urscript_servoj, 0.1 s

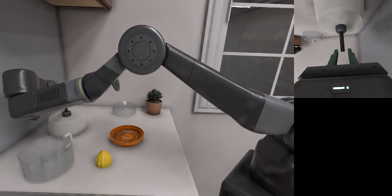R joints -45 74 34 -65 79 105, 758 377 159, 67 -59 -46, 66 75 0, 32. Torso joints 531. Camera 58 527 370, 71 -64 -31, -66 -75 3
servoj([-0.7829, 1.2900, 0.5915, -1.1318, 1.3752, 1.8247])
rq_move(182)
set_torso([0.531])

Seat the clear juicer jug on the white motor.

servoj([-0.8126, 1.1986, 0.6761, -1.0253, 1.3408, 1.7036])
rq_move(149)
